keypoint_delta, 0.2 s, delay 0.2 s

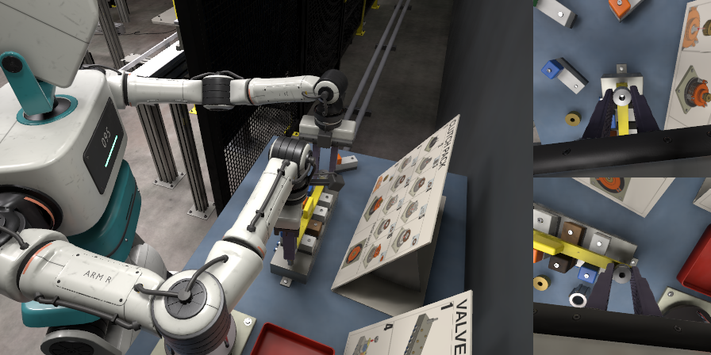R 25 655 489, 0 100 0, -16 0 -99, 29. L 124 654 724, 0 100 0, 96 0 -29, 29. Base. Camera 1606, -3 67 74, 100 4 0

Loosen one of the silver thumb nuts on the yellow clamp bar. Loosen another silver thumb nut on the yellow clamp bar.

R500498501478500466523500534 L500498500471500526533500474 B500500500
